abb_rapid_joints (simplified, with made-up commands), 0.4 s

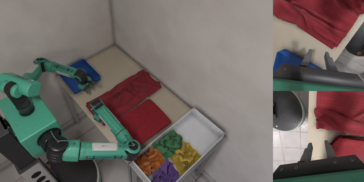R joints 70 34 -85 126 -113 95 -17, 436 -90 130, 10 0 -99, 95 29 10, 38. L joints 56 50 -66 123 62 -95 -8, 502 211 131, 17 -1 -98, -94 -28 -16, 39. Torso joints 690. Base. Camera 84 -884 1543, 39 47 -79, 77 -64 0
T_ROB_R: MoveAbsJ [70.0,34.3,-84.8,125.7,-113.2,94.7,-17.1], v10, fine, tool0;
T_ROB_R: g_MoveTo 37.7;
T_ROB_L: MoveAbsJ [56.5,49.5,-65.9,122.8,61.6,-94.7,-7.5], v10, fine, tool0;
T_ROB_L: g_MoveTo 38.7;
Set_torso [690.2];
Set_base [0.0,0.0,0.0];

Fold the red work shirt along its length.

T_ROB_R: MoveAbsJ [67.8,26.7,-84.3,121.7,-116.2,96.8,-0.8], v150, fine, tool0;
T_ROB_L: MoveAbsJ [55.9,46.7,-69.7,128.6,61.0,-97.5,-12.0], v200, fine, tool0;
T_ROB_L: g_MoveTo 38.0;
Set_base [-0.2,0.0,0.0];
